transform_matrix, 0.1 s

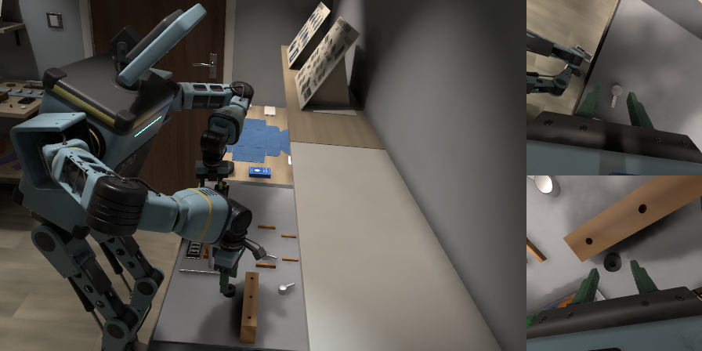R 488 -238 55, -1 0 -100, -9 -100 0, 56. L 295 188 59, -6 12 -99, 92 40 -1, 47. Base. Camera 692 -1065 831, -15 87 -47, 97 21 8
right matrix: 0.996 -0.090 -0.009 0.488 -0.090 -0.996 0.001 -0.238 -0.009 0.000 -1.000 0.055; gripper: 0.056
left matrix: -0.399 0.915 -0.058 0.295 0.908 0.403 0.117 0.188 0.131 -0.006 -0.991 0.059; gripper: 0.047
base: 0.000 0.000 0.000

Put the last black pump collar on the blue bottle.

right matrix: 0.997 -0.082 -0.009 0.489 -0.082 -0.997 0.001 -0.237 -0.009 0.000 -1.000 0.050
left matrix: -0.398 0.915 -0.058 0.295 0.908 0.403 0.117 0.188 0.131 -0.006 -0.991 0.059
